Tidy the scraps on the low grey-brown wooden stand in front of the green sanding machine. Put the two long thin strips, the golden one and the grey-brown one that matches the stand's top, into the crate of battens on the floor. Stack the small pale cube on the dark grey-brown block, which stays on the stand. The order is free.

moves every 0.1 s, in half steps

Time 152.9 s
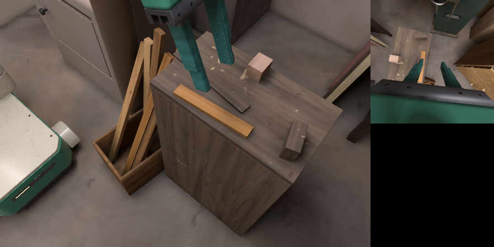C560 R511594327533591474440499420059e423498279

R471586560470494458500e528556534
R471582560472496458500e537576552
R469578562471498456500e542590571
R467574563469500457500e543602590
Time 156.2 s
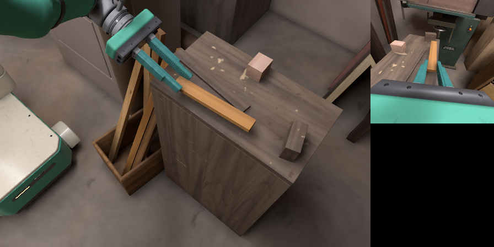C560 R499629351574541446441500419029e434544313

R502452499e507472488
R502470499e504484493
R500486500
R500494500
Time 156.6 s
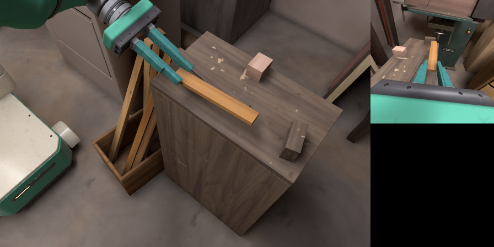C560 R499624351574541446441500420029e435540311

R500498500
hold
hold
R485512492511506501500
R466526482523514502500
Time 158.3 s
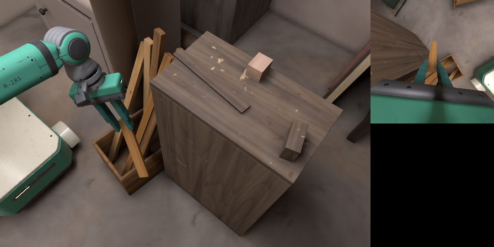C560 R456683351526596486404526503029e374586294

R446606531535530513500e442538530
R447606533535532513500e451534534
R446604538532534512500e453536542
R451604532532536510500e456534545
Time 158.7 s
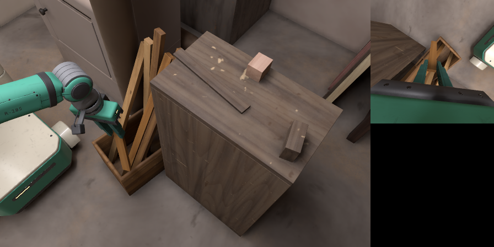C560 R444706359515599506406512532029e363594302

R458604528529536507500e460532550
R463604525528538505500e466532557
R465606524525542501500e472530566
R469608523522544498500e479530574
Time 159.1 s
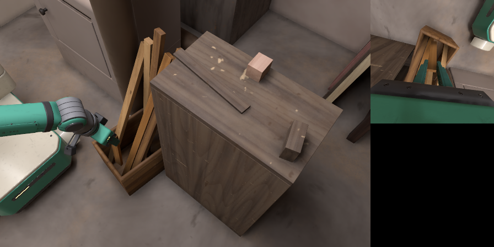C560 R436730365516596524420499560029e356601315

R473604522521544492500e485528583
R478596517518546489500e497524586
R480576512511542489500e502516576
R481554507506534490500
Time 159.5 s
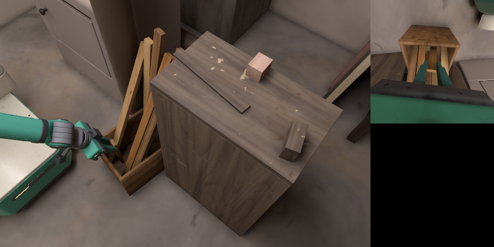C560 R431750369532590529444493582029e355606333

R486540502504526491500
R490526501500518494500e515502531
R493514498498512494500e504502522
R499510498499510496500e502502524
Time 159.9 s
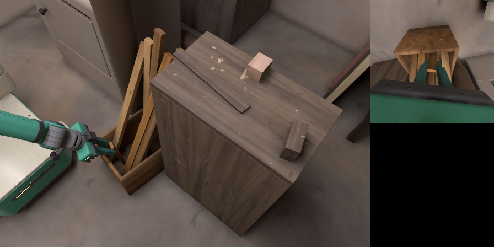C560 R428756370540588525456495589029e358607339

R502508499501508496500e501504533
R494510502501508496500e495504541
R492510500501508496500e498504540
R492508500500508494500e503502532
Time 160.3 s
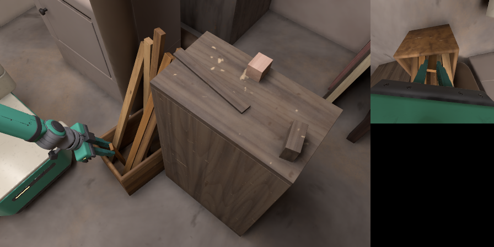C560 R427758369544587522463496593029e357608347

R493506498e505500517
R495504497499502498500e506500507
Re504500501
hold
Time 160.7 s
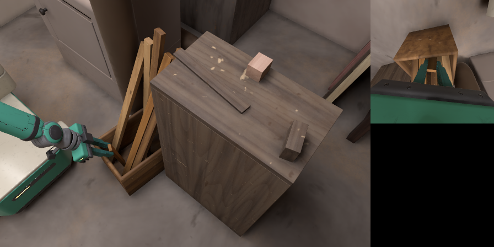C560 R426759369546586521465496593029e357608349

R502498499
hold
hold
R500500500500500500515
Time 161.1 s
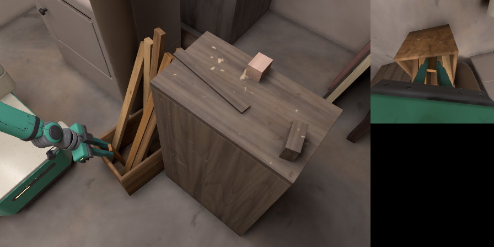C560 R426759369546586521465497593029e357608349

hold
hold
hold
hold
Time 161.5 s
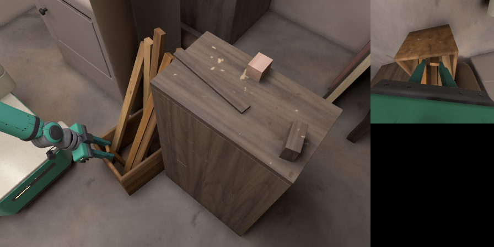C560 R426759369546586521465497594044e357608349

hold
hold
hold
hold
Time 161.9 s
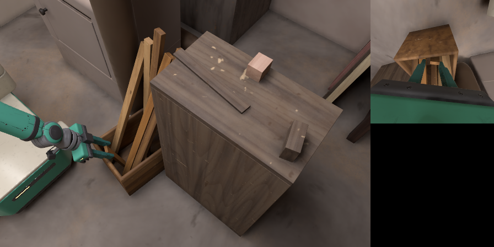C560 R426759369546586521465496594044e357608349

R518492503502488501500
R535482505504474501500
R542474503503466503500
R542468503501462504500
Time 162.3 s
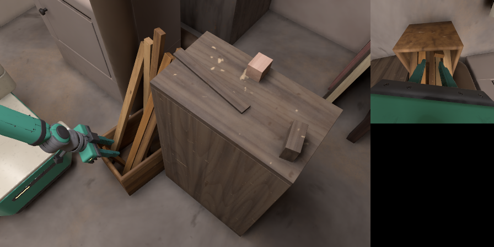C560 R433756370541586529450495587044e363607342

R544462502501460504500e537486446
R543452507499460502500
R539446508494460502500
R535442505494462502500
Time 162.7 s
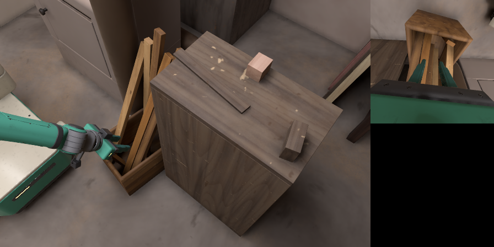C560 R442746371530588537427496568044e369603329

R538424510492458502500
R539402512487452499500e540458410
R534388511485452498500e542452410
R530382511485454498500e542450420
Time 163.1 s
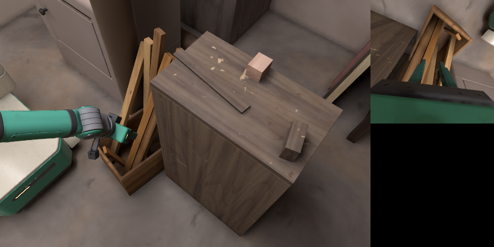C560 R450727373517592536409501541044e377595311

R528380513482458497500e546448433
R526380513480462495500e551446445
R528380513478464494500e557446458
R532380512475466492500e564444468
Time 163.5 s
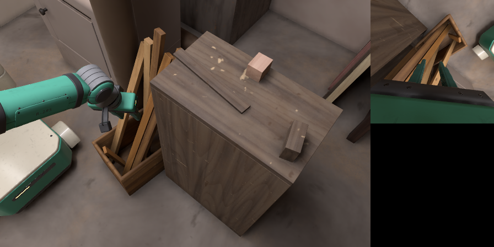C560 R456701374512596525401510512044e387583298

R533380514475468492500e571442480
R534380511473470493504e578438491
R539382512471470491500e583436502
R542382511470470489503e586432512
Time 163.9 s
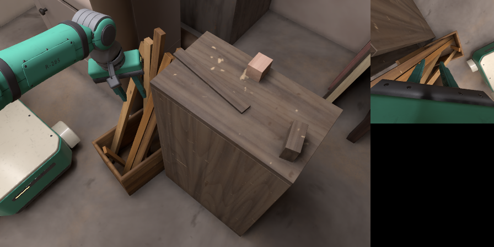C560 R463675376515599507402516486048e403570295

R546382510469472492500e589428521
R548384510467472492504e592422533
R555386512467472492500e591418544
R561390510465470493503e588416555
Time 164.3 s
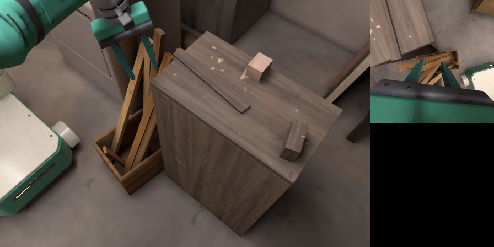C560 R474650378523597487409516461056e422553301

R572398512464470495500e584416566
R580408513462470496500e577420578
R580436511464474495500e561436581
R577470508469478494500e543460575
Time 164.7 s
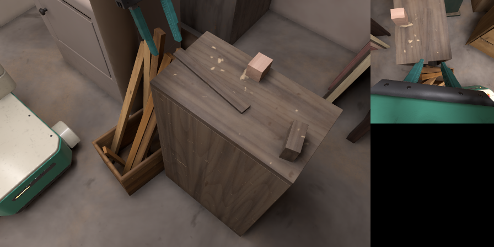C560 R490631380531589467421505439059e438537316

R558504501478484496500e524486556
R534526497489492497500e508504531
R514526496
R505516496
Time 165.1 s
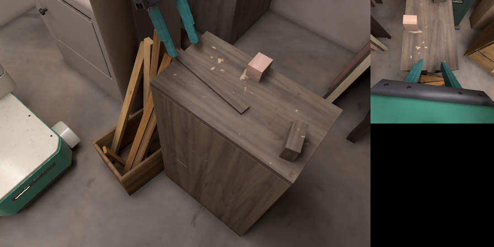C560 R499634379535585460425500434059e441536325

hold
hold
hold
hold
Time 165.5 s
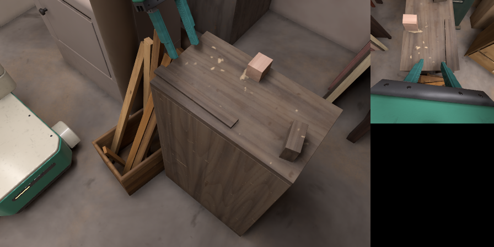C560 R499634379535585460425500433059e441536324

hold
R492498479498494494500
R485498459497486488500
R478498435497480480500e478486421
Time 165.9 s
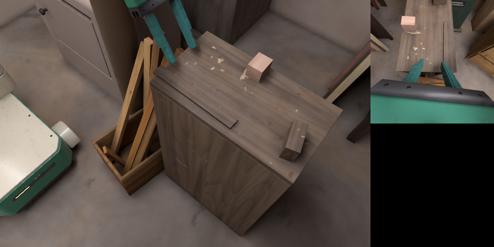C560 R498634375541583461429503430059e439536319

R470498429494478477500e473482418
R459488457484488479500e490496472
R457482493474502482500e511512539
R472492510474508487500
